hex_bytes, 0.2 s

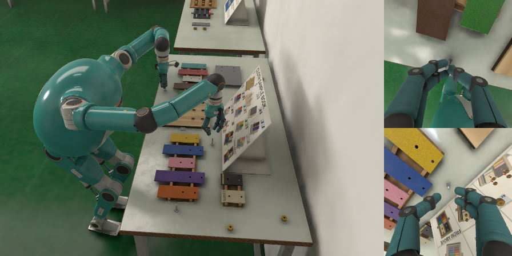R 97 876 1039, 0 100 0, 75 0 66, 25, tips 0 -22 146, 12 21 147, -12 21 147. L -140 919 1460, 0 100 0, 16 0 -99, 0, tips 0 7 145, 12 -8 146, -12 -4 145. Base. Camera 1813, 1 64 77, 100 -1 0

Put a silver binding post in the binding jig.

800800800800800800CBE80080080080080080080080080081282979F800800800FFF800800800800800800800800800800800800
